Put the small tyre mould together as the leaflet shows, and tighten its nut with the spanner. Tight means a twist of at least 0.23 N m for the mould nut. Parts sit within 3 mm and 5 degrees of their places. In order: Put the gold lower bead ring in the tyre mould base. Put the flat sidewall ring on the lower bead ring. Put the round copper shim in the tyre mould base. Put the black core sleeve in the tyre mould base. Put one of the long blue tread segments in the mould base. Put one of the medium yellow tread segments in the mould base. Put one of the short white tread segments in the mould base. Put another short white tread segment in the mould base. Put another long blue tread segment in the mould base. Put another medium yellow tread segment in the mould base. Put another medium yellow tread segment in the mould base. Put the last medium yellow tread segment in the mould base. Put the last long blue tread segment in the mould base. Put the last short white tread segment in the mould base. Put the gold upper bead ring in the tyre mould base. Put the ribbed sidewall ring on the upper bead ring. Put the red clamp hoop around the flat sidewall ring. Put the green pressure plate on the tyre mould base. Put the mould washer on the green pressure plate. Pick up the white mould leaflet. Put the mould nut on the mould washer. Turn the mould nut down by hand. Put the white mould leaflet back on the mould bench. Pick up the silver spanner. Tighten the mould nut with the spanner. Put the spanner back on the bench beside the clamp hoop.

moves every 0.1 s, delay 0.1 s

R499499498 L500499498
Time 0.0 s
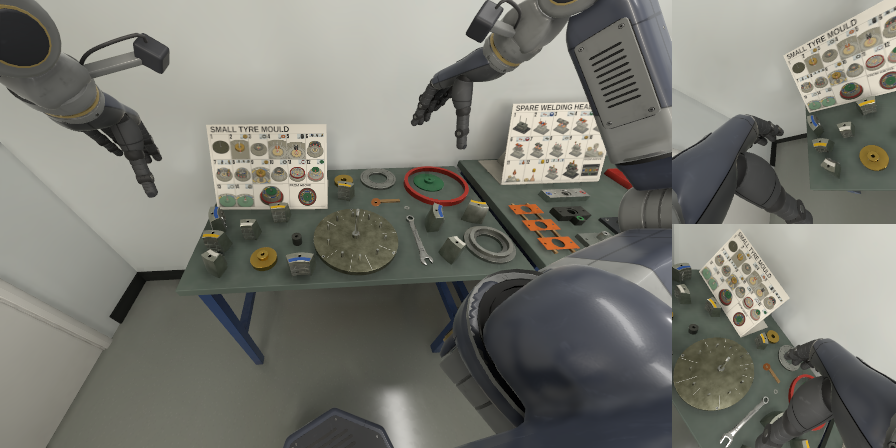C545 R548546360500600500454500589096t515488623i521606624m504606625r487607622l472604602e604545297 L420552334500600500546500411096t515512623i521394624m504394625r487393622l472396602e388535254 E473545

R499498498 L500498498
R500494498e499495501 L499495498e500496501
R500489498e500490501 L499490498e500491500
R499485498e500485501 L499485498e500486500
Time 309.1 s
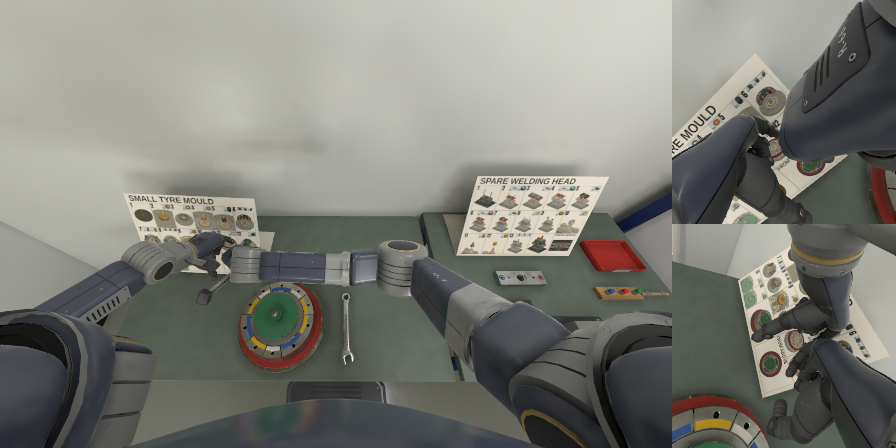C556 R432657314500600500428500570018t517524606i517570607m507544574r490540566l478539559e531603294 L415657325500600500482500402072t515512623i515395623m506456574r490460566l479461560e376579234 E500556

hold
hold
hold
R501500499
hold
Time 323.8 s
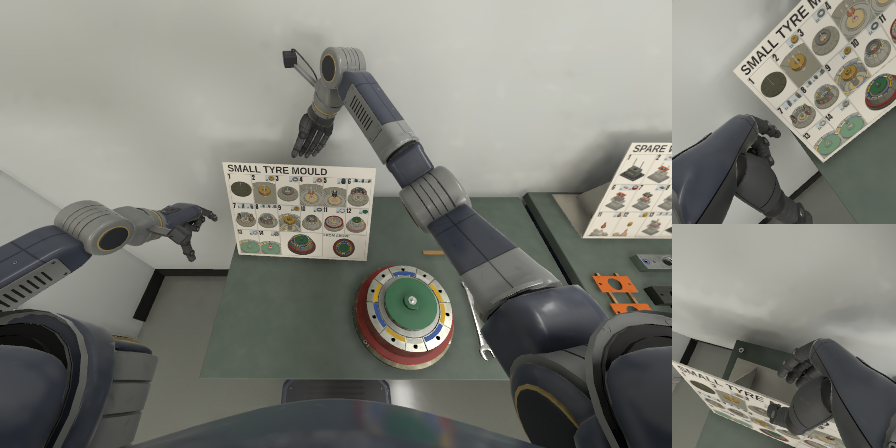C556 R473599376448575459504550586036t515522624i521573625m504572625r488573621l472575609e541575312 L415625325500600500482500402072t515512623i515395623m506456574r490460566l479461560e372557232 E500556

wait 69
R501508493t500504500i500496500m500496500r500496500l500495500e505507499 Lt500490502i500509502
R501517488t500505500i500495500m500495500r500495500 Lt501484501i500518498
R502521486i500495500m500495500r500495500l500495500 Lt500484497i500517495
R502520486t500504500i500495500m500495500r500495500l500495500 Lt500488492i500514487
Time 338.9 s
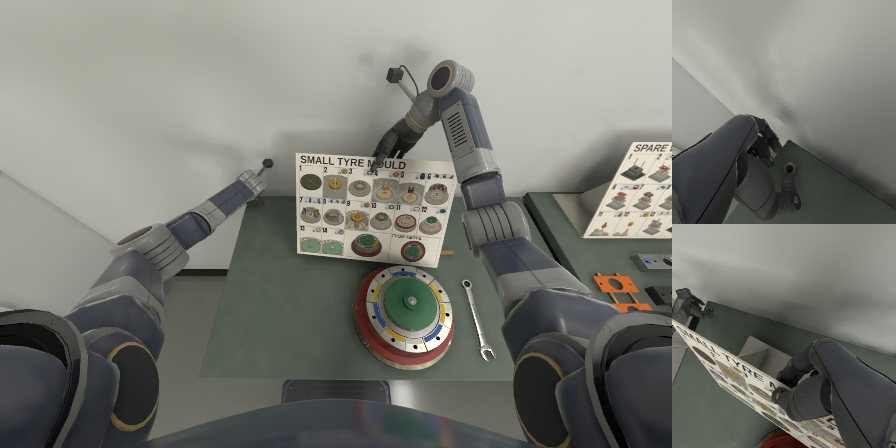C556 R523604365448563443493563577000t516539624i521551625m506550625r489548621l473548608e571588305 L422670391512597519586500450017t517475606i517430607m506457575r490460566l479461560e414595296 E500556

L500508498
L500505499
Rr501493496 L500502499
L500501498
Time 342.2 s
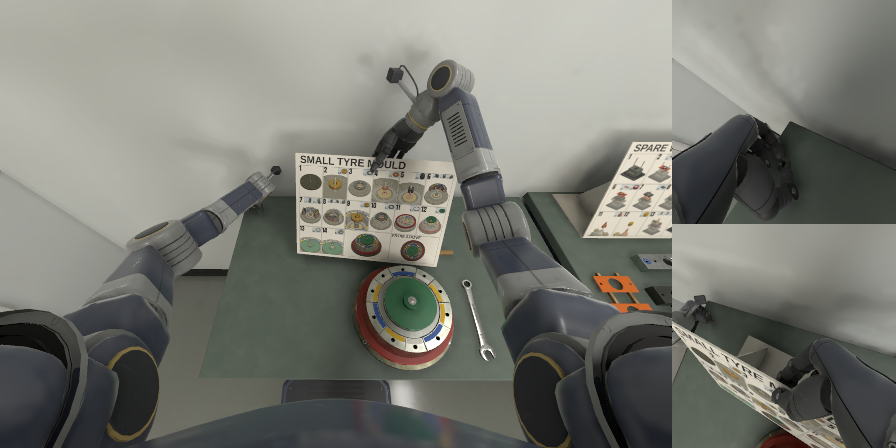C556 R523604365448563443493563577000t516539624i521551625m506550625r489548621l473548608e570588305 L422674385501600504586501449005t518468606i518440608m506455563r490458556l478459551e419595299 E500556

L499492496e499494504
L500488498t499498499i501506498
L500486498t499500499i501504498m500501501r500500501
L499482492m500501502r500501502l501500501
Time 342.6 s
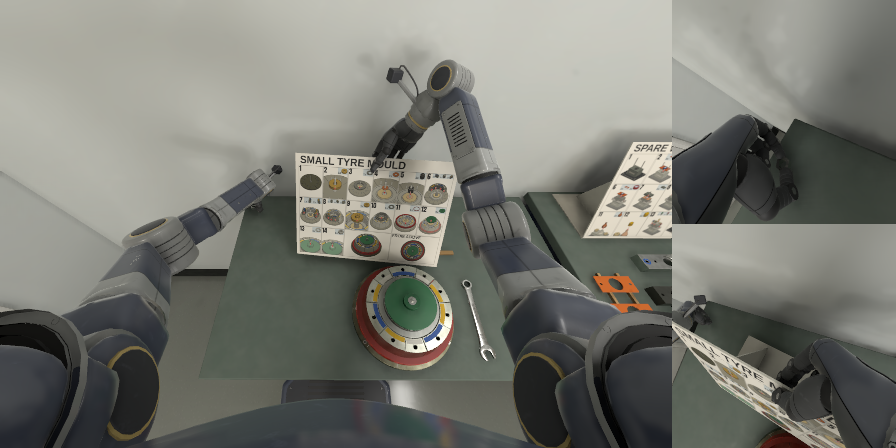C556 R523604365448563443493563577000t516539624i521551625m506550625r489548621l473548608e571588305 L422671383500600500586500449006t518468606i518440608m506455563r490457556l478459551e418593299 E500556

L498477484500501500500t500499499m500501503r500501502l501501502
L496473472500504500500r500501502
L495469462500507500500t500498499i500505498r500500501e460498471
L494466456499509500500t500497499i501505498m500500499r500500499l500499500e460496467
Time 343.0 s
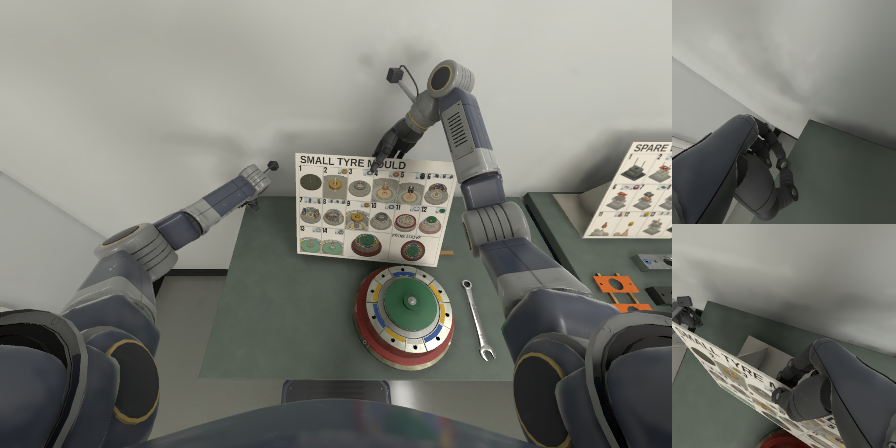C556 R523604365448563443493564577000t516539624i521551625m506550625r489548621l473548608e570588304 L421662376500600500585501447005t518468606i518440608m506456566r490458558l479459553e407593293 E500556

L496465452499509500500t500497498i501506497m500499498r500499498l500499499e464495464
L502466451499509500500t500496498i501507497e470495466
L510469452499509500500t500495497m500499498l500500499e477495470
L522474453499510500500r500499499e485497478
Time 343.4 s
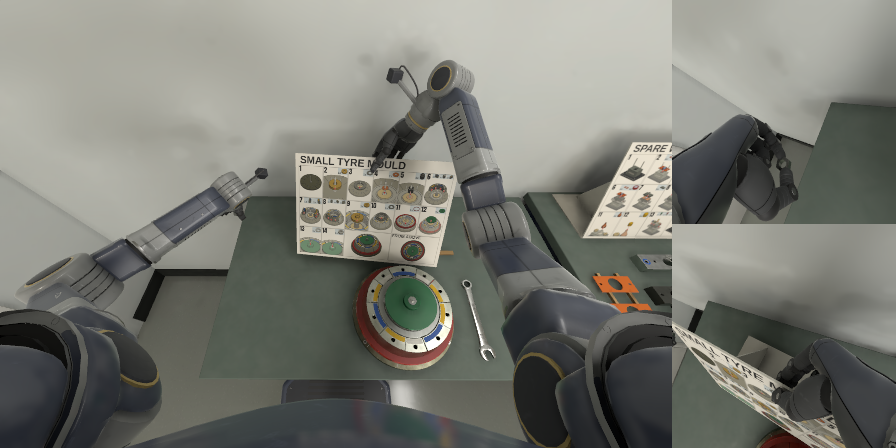C556 R523604365448563443493563577000t516539624i521551625m506550625r489548621l473548608e571588305 L420645354499600501575501434006t518468606i518440608m506455564r490457557l478459552e389590274 E500556

L533479456499511500500l500500499e493499488
L543485462499510500500e502502502
L549490467499510500500e510505513
L553495471499510500500e517508521
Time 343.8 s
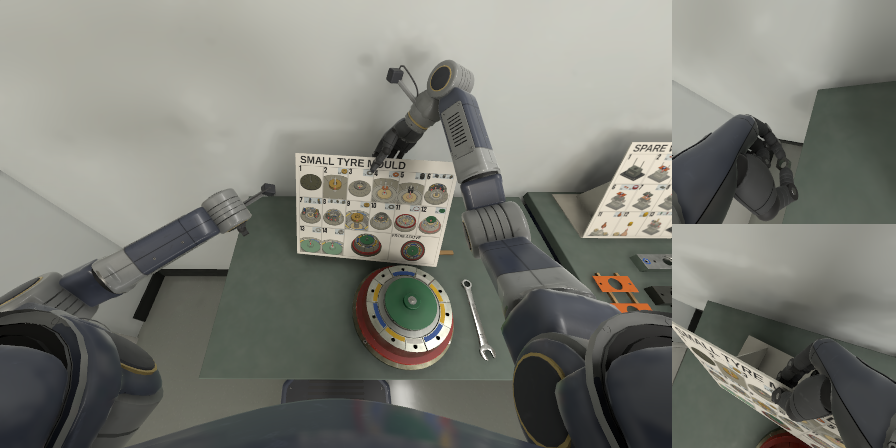C556 R523604365448563443493563577000t516539624i521551625m506550625r489548621l473548608e571588305 L433637338500600501566501425006t518468606i518440608m506455563r490457556l478459551e387591271 E500556

L555499474499509500500e524511527
L556500475499508500500t500497498e531512530
L556500476500508499500i501506497e536513529
L555500476500508499500t500498499i501505497e540512528
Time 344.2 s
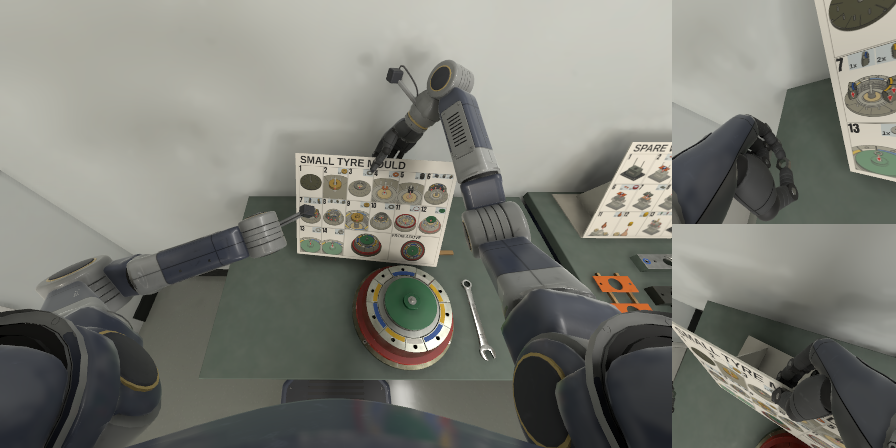C556 R523604365448563443493563577000t516539624i521551625m506550625r489548621l473548608e571588305 L457636326499600500555501416006t518468606i518440608m506455563r490457556l478459551e397595281 E500556

L554499476499508500500i501506497e545512527
L555500476499509500500t499497498i501507496e549510524
L555500476500509500500t500496497e550496530
L554500476500508500500e552480536
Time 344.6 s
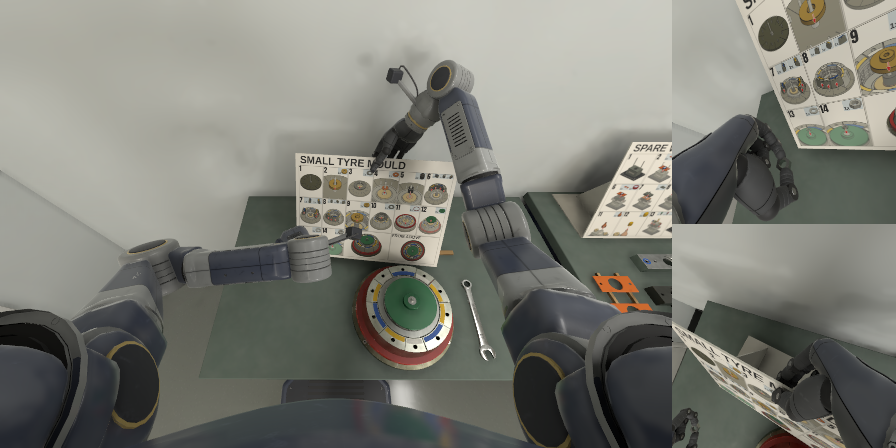C556 R523604365448563443493563577000t516539624i521551625m506550625r489548621l473548608e570588305 L484636314500600500542500409006t518468606i518440608m506455563r490457556l478459551e423599297 E500556

L554499477500508499500e556476531
L555499476500509499500e557482520
L555499476500509500500e558484512
L554500476500508500500e560472511
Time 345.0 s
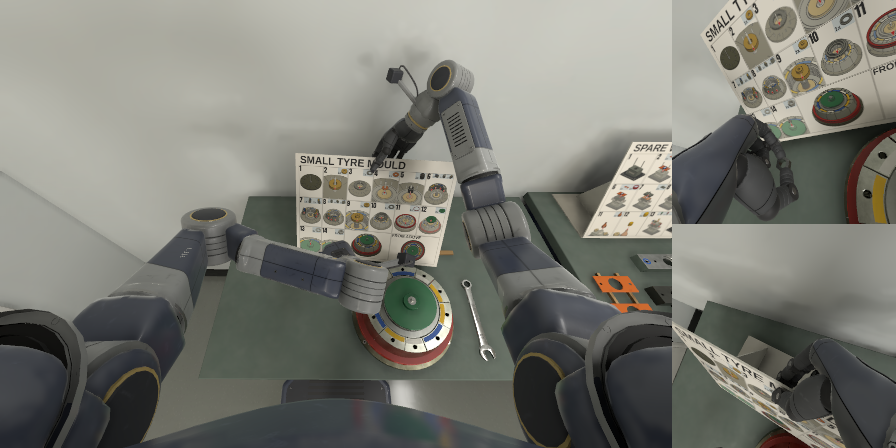C556 R523604365448563443493563577000t516539624i521551625m506550625r489548621l473548608e570588305 L505636305499600500532500405006t518468606i518440608m506455563r490457556l478459551e442592306 E500556

Rt504542473r501495497 L554500475500509499500e560462508
L554499476499509499500e557463500
L552500477499509499500e550478490
Rr500496498 L542504481500507499500e536494486
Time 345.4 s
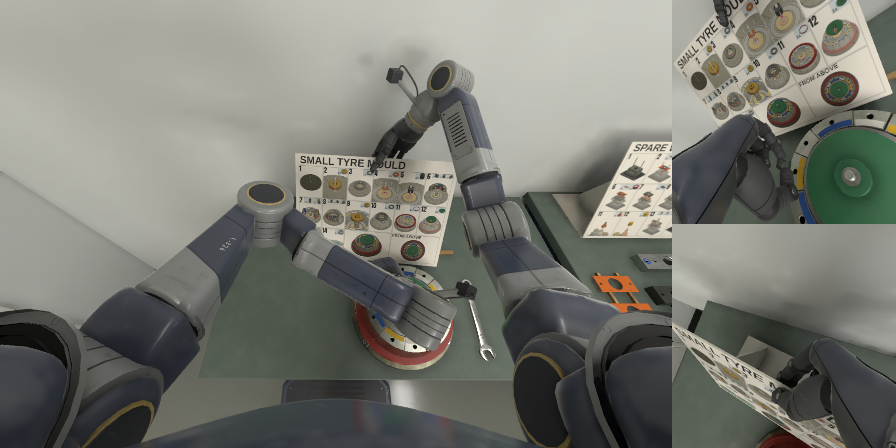C556 R523604365448563443493563577000t516539624i521551625m506551625r489548621l473548608e570588305 L530636295499600500519500402006t518468606i518440608m506455563r490457556l478459551e470578308 E500556

L529507486500504499500e524501487
L514505492500502499500
Rr501495497 Lt499497498
R498499499 Li501506497
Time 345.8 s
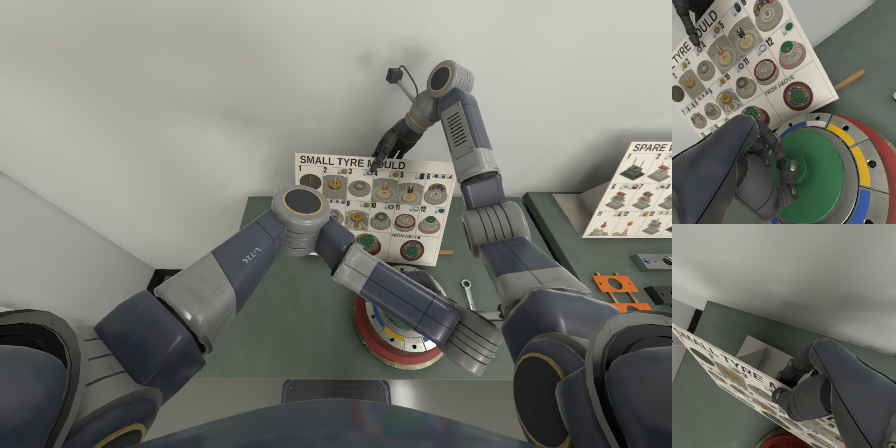C556 R523604365448563443493563577000t516539624i521551625m506551625r488549621l473548608e570588305 L544638289500600500512500401006t518468606i518440608m506455563r490457556l478459551e482577303 E500556

Lt499500499i501504498m500501501r499501500
Rr500496498 Lm500501502r500501501l501500501
Lm500501503r500501502l501500502
Lr500501502l501501502
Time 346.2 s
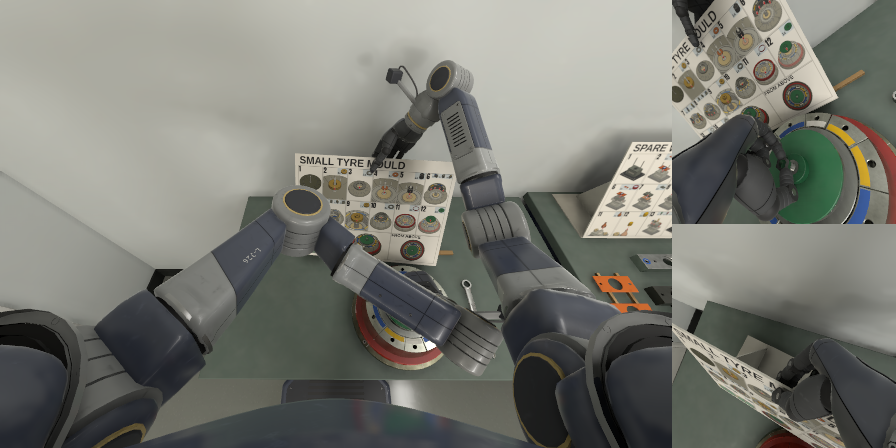C556 R523604365448563443493563577000t516539624i521551625m506551625r489549621l473548608e570588305 L544638289500600500512500401006t517468606i518440608m506456564r490457557l478459551e482577302 E500556

L498500499
hold
hold
hold
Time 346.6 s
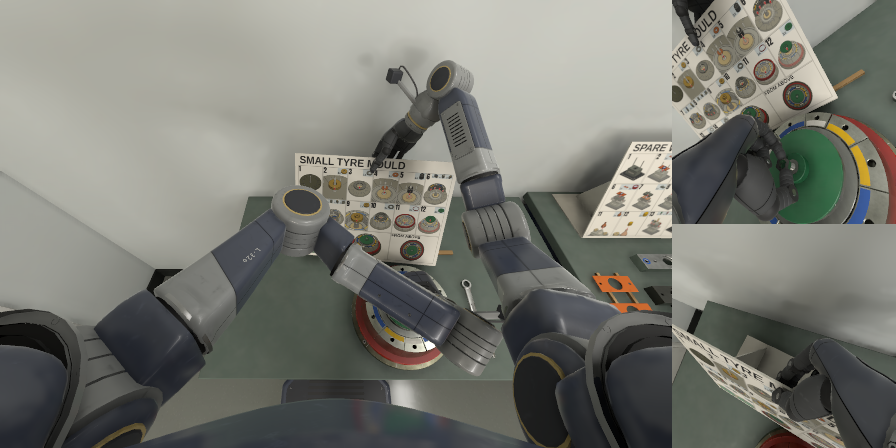C556 R523604365448563443493563577000t516539624i521551625m506551625r488549621l473548608e570588305 L544639289500600500512500401006t517469606i518440608m506456566r490458559l479460553e482577303 E500556

L498501500501500490500
L497503500502500481500
L497504499502500486500
L498504499501500495500
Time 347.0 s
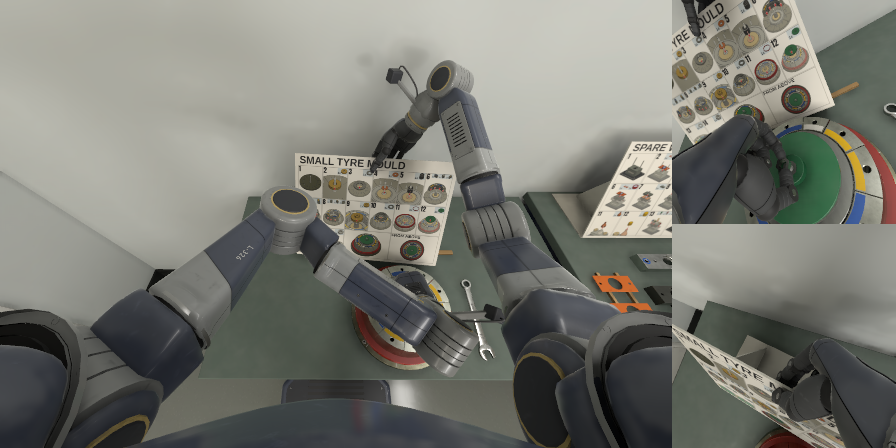C556 R523604365448563443493563577000t516539624i521551625m506551625r488549621l473548608e570588305 L544640290518598502512500401006t517469606i518440608m506456566r490458559l479460553e475580305 E500556

L499505499
L500506498
L500505498
Lt500498499m500500501r500500501l500500501
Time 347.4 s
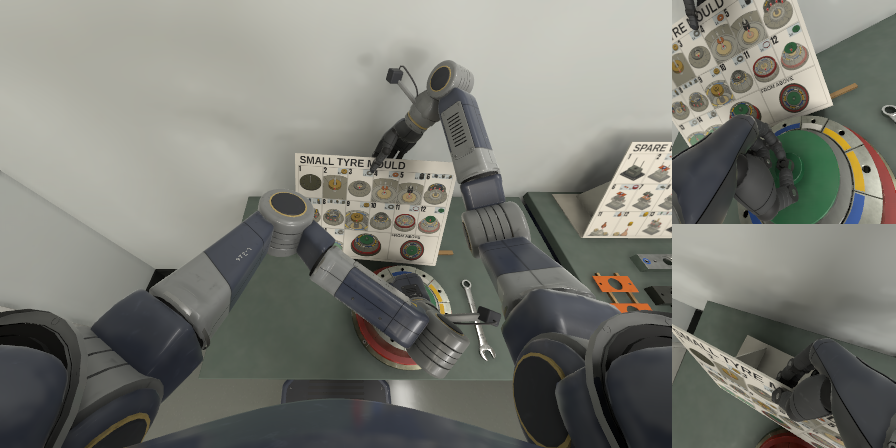C556 R523604365448563443493563577000t516539624i521551625m506551625r488549621l473548608e570588305 L544642290519598502512500401006t517469606i518440608m506456566r490458559l479460553e475581305 E500556

Li501505498
Lt500497499m500500499r500499499l500499499
L499500498500503500500t500497499i501507497m500499498r500499498
L499500499500515500500t500496498m500500497r500499497l500499498e487490510
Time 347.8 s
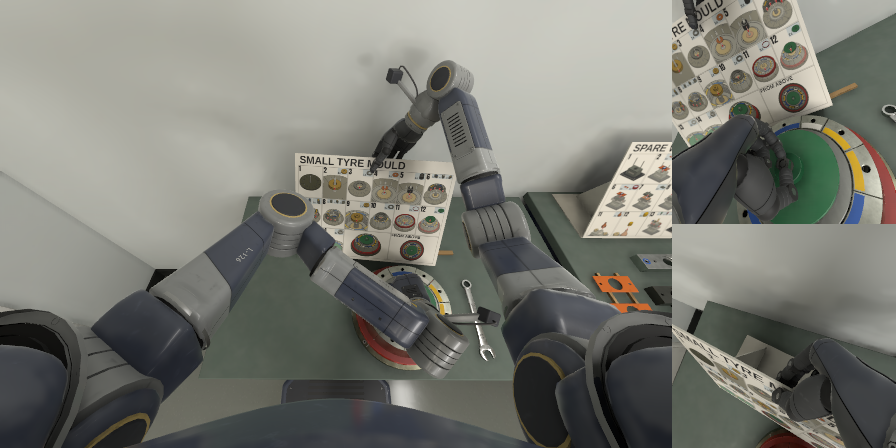C556 R523604365448563443493563577000t516539624i521551625m506551625r488549621l473548608e570588305 L544642290519598502511500401005t518468606i519440608m506456566r490458559l478459553e475581305 E500556

L499500499500527500500m500499498
L499500499500533500500e471483516
L499500499500534500500t500497498l500500499
L499500499500534500500t500496498m500500499e469480513
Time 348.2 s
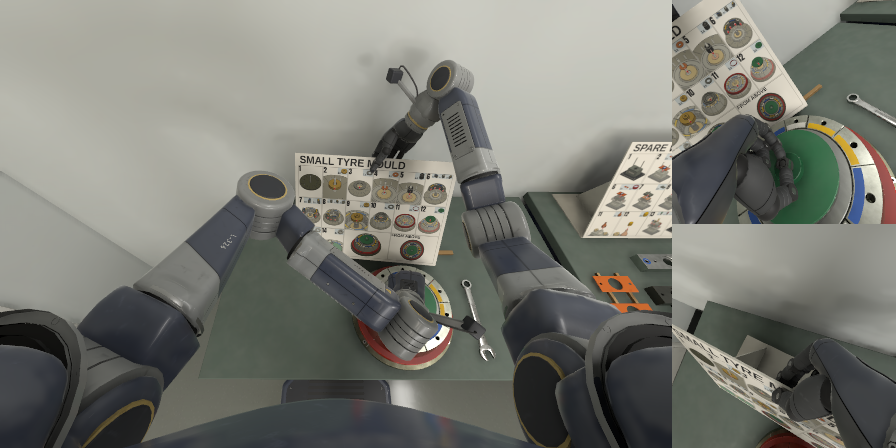C556 R523604365448563443493563577000t516539624i521551625m506551625r488549621l473548608e570588305 L544642290517598493464500407006t518468606i518440608m506455563r490457556l478459551e463574311 E500556

L499500498500531500500
L499499498500519499500
hold
L499500498500501500500
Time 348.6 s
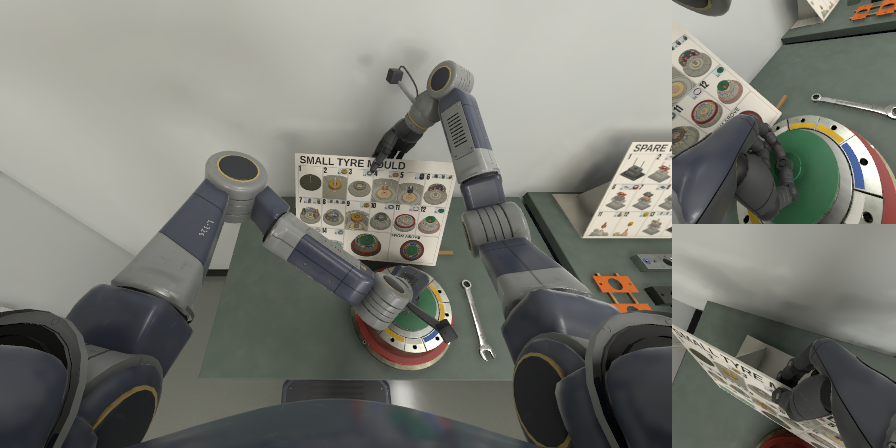C556 R523604365448563443493563577000t516539624i521551625m506551625r488549621l473548608e570588304 L544642289515598489438500422006t518468606i518440608m506455563r490457556l478459551e456569314 E500556

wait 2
Lt500497498i501506497
Lt500499499i500502499
Lt500501500i500499500
Lt500503500i500498500
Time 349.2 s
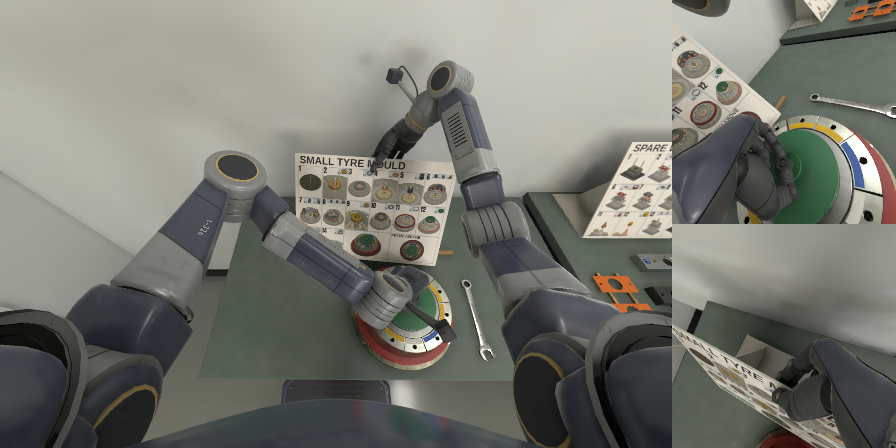C556 R523604365448563443493563577000t516539624i521551625m506551625r488549621l473548608e570588305 L544642290515598488437500422006t518468606i518440608m506455562r490457556l478459551e456569314 E500556

Lt500504500i500497500
Lt500505501i500496500
Lt499506501i499492500m500501505r500501502l501501504
Lt499504500i499494500m500502507r500502506l500501503
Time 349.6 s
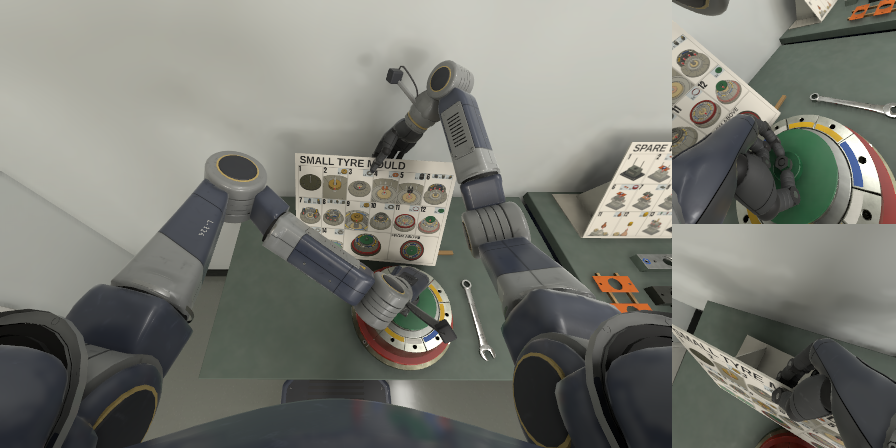C556 R523604365448563443493563577000t516539624i521551625m506551625r488549621l473548608e570588305 L544642289515598488438500422012t518472606i518436608m506455562r490457556l478459551e456569314 E500556

Li499497499m500502507r500501504l501502506
Lm500500506l500500503
Lm500499505r500500502l500500503
Ll500500502
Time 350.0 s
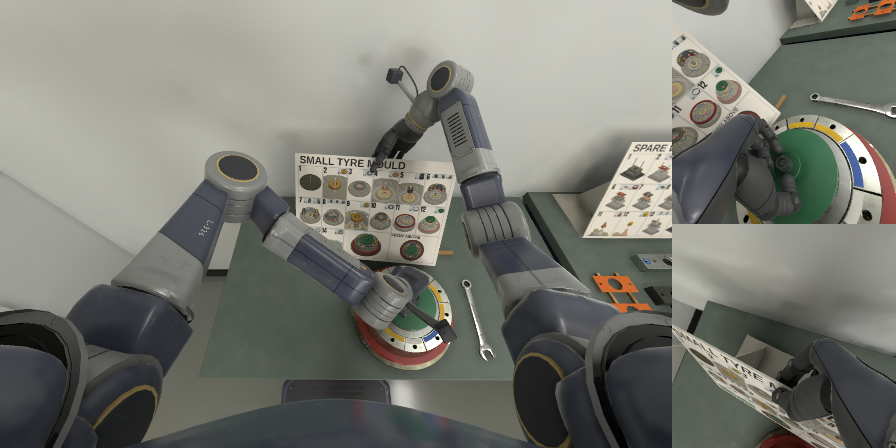C556 R523604365448563443493563577000t516539624i521551625m506551625r488549621l473548608e570588305 L544642289515598488438500422017t517476606i517430607m506457571r490459561l478460557e456569314 E500556

Lr500500502
Lr500500502l501500501
L499497498r500500502l501500501
L500490499502500500500r500500502e501492502
L500484500505500499500e503488502
